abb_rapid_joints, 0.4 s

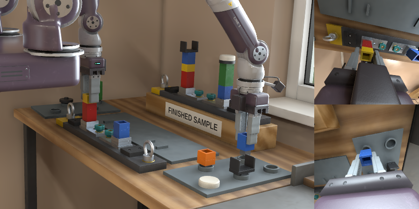R joints 15 62 12 69 0 37 -14, 538 -316 75, 0 0 -100, -1 -100 0, 32. L joints -17 11 51 111 1 7 15, 306 114 119, 0 0 -100, -1 -100 0, 44. Torso joints 766. Base. Camera -398 -1258 448, 56 80 -22, 83 -56 4
T_ROB_R: MoveAbsJ [14.8,61.8,12.0,69.4,-0.3,36.7,-14.0], vmax, fine, tool0;
T_ROB_R: g_MoveTo 31.7;
T_ROB_L: MoveAbsJ [-16.8,11.1,51.3,110.5,0.6,7.1,15.5], vmax, fine, tool0;
T_ROB_L: g_MoveTo 43.6;
Set_torso [765.9];
Set_base [0.0,0.0,0.0];

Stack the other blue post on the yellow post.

T_ROB_R: MoveAbsJ [14.9,59.2,11.6,70.8,-0.3,38.5,-14.1], vmax, fine, tool0;
T_ROB_R: g_MoveTo 0.0;
T_ROB_L: MoveAbsJ [-16.8,11.1,51.3,110.5,0.6,7.1,15.4], vmax, fine, tool0;
Set_base [0.1,-0.1,0.0];
